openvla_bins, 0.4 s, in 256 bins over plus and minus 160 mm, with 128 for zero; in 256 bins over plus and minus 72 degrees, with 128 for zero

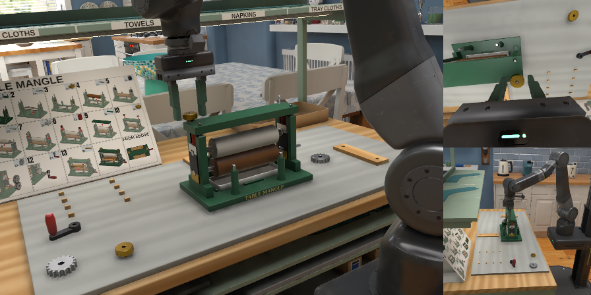R -66 -74 861, 8 95 32, -88 21 -43, 45. Base. Camera 1184, -7 -94 -32

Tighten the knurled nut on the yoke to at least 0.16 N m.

128 128 128 125 83 113 105 128 128 128
